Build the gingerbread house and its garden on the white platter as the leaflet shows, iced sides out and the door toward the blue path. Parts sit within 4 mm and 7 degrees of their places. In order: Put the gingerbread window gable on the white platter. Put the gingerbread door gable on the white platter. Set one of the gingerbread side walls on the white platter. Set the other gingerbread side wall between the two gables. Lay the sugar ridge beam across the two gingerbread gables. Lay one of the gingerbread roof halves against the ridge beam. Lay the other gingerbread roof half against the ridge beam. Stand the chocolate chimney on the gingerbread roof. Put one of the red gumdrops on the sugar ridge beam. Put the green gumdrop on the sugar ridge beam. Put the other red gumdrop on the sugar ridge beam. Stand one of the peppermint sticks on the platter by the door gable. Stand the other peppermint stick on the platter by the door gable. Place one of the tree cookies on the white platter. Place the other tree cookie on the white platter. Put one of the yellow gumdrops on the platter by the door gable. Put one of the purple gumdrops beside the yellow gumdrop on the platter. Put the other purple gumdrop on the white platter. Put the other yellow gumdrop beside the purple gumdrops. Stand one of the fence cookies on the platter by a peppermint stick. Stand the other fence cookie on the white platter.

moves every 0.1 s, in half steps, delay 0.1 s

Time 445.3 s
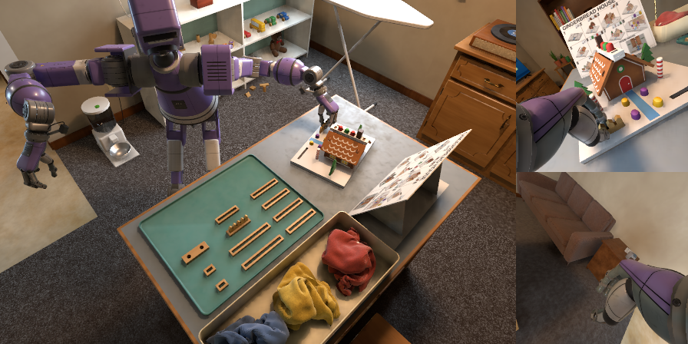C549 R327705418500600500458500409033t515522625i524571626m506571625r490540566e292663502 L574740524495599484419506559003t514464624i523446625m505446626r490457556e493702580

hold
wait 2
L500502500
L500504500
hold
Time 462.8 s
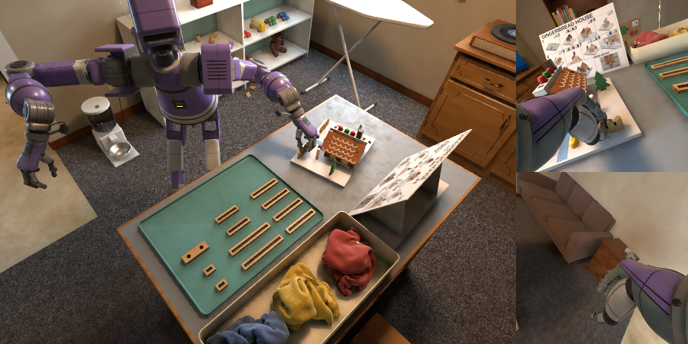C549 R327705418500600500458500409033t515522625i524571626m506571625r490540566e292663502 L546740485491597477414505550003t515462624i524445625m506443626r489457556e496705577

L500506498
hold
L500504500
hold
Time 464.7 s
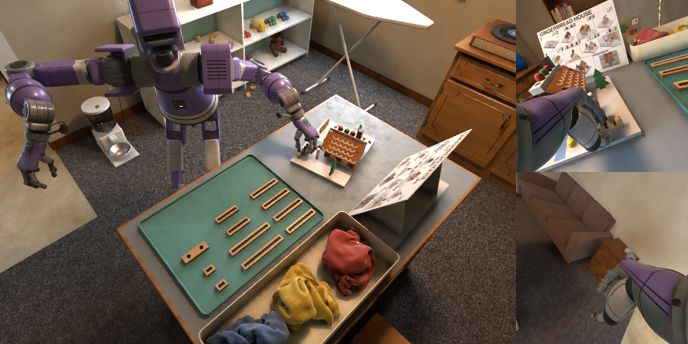C549 R327705418500600500458500409033t515522625i524571626m506571625r490540566e292663502 L546741485491597477414504551022t515471624i524436625m506433625r490459561e497705576

Lm501498501r500500503
Lm500500501r500500502
Lm500501501
hold
Lm500502500
L500494500m500502500
L500484500m500503500
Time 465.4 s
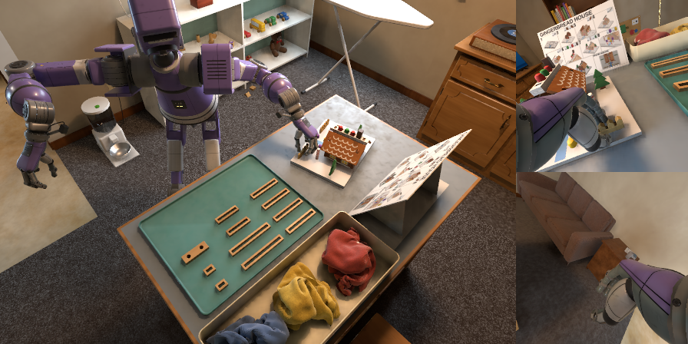C549 R327705418500600500458500409033t515522625i524571626m506571625r490540566e292663502 L547741485491597477414504551023t515472624i524435625m507431626r490460566e497705576

L502468502m500503500
L501454504t500502500i500497500m500499500
L507442521
L513440543t500503500i500497500
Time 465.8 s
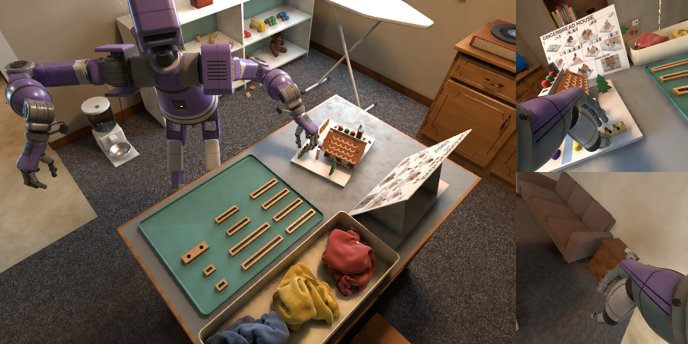C549 R327705418500600500458500409033t515522625i524571626m506571625r490540566e292663502 L547735486491597477414504551022t515472624i524435625m507434626r490460566e499703577

L515442559t500504500i500496500m500497500
L513448567t500503500i500498500
L508452572t500507500i500493500m500493500
L504456576t500502500i500498500m500498500
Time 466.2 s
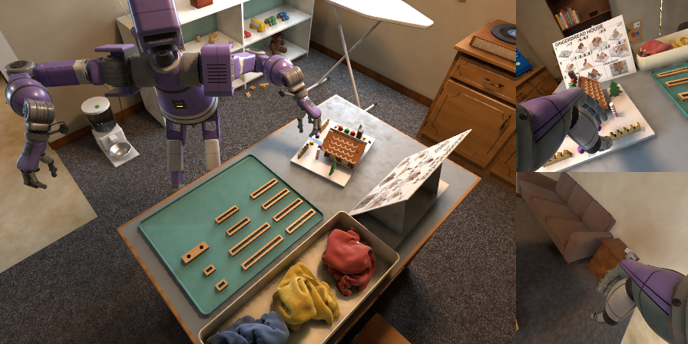C549 R327705418500600500458500409033t515522625i524571626m506571625r490540566e292663502 L549723497491597477414504550030t515476624i524430625m507431626r490460566e495694583

L499458579t500507500i500494500m500494500
L495462578t500502500i500498500m500498500
L491466578t500507500i500493500m500493500
L491468578t500501500i500499500m500498500
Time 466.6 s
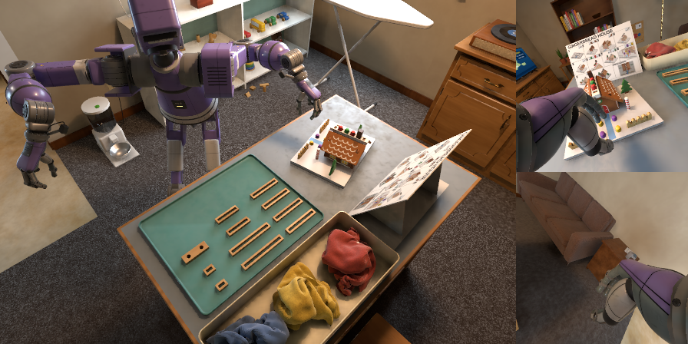C549 R327705418500600500458500409033t515522625i524571626m506571625r490540566e292663502 L549713513491597477414504551042t515482624i524425625m507425626r490460566e483687590

L490470573t500506500i500494500m500494500e454488509
L491472569t500502500i500498500m500499500
L493478556t500507500i500493500m500493500
L495482542t500502500i500499500m500499500e484504499
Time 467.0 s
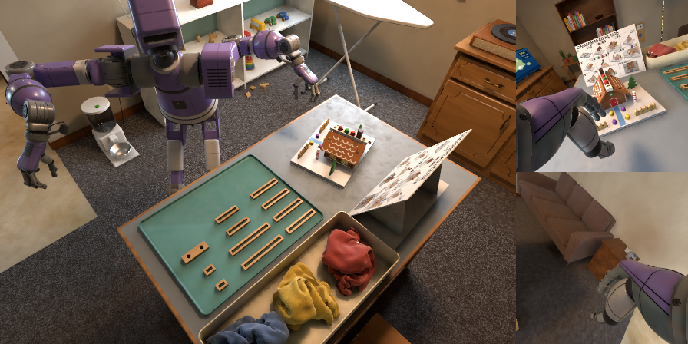C549 R327705418500600500458500409033t515522625i524571626m506571625r490540566e292663502 L547707529491597477414504551051t515486624i524420626m507420626r490460566e472684592

L497488528t500506500i500494500m500494500e497516495
L499494516t500510500i500490500m500490500e503518494
L501498508t500515500i500485500m500485500
Lt500516500i500484500m500483500
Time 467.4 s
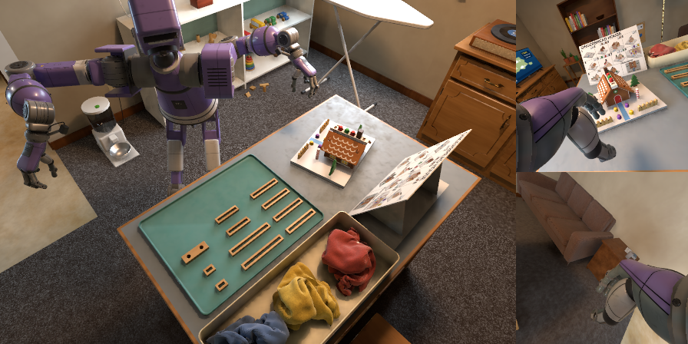C549 R327705418500600500458500409033t515522625i524571626m506571625r490540566e292663502 L547704536491597477414504551065t515493624i524413626m507413626r490460566e470686592

Lt500514498i500489499m499486499
Li500494499
Li500496499
Lm500499500
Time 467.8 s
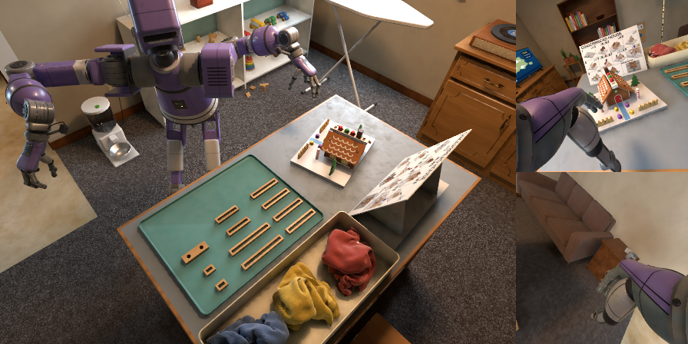C549 R327705418500600500458500409033t515522625i524571626m506571625r490540566e292663502 L547704536491597477414504551096t515510623i524397625m506395625r490460566e470687591

hold
hold
hold
hold
